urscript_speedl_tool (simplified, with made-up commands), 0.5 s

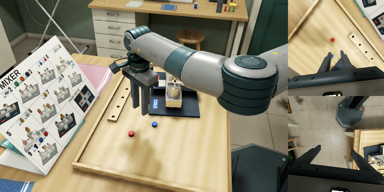R 379 423 1232, 0 100 0, -42 0 -91, 128. L -13 583 662, 1 100 0, -65 0 76, 38. Base. Camera 687, 0 63 78, 100 0 0

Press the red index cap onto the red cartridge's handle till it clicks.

right: speedl(in_tool([0.000, 0.001, 0.000, 0.00, 0.00, 0.00]), a=5)
right: rq_move(0)
left: speedl(in_tool([0.067, -0.019, 0.090, 0.00, -0.01, 0.00]), a=5)
left: rq_move(179)
set_base([0.000, 0.000, 0.000])
